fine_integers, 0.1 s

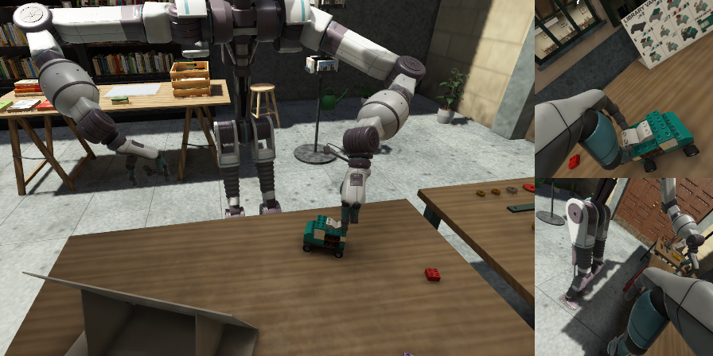R 276 -412 145, 1 0 -100, -2 100 0, 59, tips 21 4 153, 21 112 154, 9 55 92. L 652 165 111, 0 0 -100, -90 43 0, 19, tips 21 -30 153, 29 -84 155, 9 -56 78. Base. Camera 1313 -267 723, -83 23 -52, 27 96 -1
27630,-41232,14489,-277,31329,-3,5897,2138,393,15304,2095,11206,15435,873,5453,9244,65241,16527,11080,-16779,26526,-21,1944,2093,-3049,15265,2873,-8434,15501,897,-5631,7811,0,0,0

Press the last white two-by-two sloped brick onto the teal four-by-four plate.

27583,-41216,14427,-277,31341,-3,5912,2139,388,15303,2095,11221,15434,875,5470,9205,65200,16528,10984,-16788,26536,-10,2083,2105,-2993,15278,2616,-8524,15501,897,-5480,8411,5,4,0
